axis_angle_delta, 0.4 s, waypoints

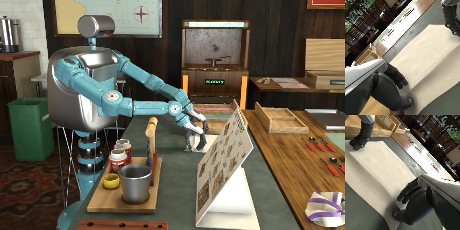R 679 -149 14, -1 0 -100, 96 28 -1, 22, tips 15 26 124, 21 61 124, 4 65 124. L 649 41 15, 0 0 -100, -98 -18 0, 29, tips 15 -21 124, 21 -65 125, 4 -67 125. Base. Camera 1016 -1549 601, -29 91 -28, 95 31 1

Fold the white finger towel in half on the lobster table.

right position: 0.1 0.0 -0.2; rotation: 0.24 -0.95 -0.17 0.2; gripper: 0.0; thumb: 0.1 1.5 -0.3; index: -0.1 -0.7 -0.1; middle: 0.0 -0.5 0.0
left position: 0.2 0.1 -0.3; rotation: 0.78 -0.10 0.62 0.1; gripper: 0.4; thumb: 0.2 -1.7 -0.4; index: 0.0 1.0 -0.2; middle: 0.0 0.5 -0.1
